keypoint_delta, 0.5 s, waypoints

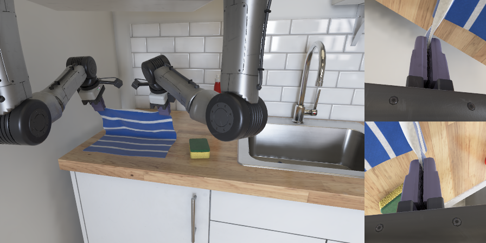R -66 240 797, 8 90 43, 26 -44 86, 3. L -322 239 855, 7 90 42, -7 42 -90, 3. Base. Camera 1279, 0 33 94, 100 1 0

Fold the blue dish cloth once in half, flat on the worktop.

R488552438501497503499501496 L487552437501498505501502497 B500500500
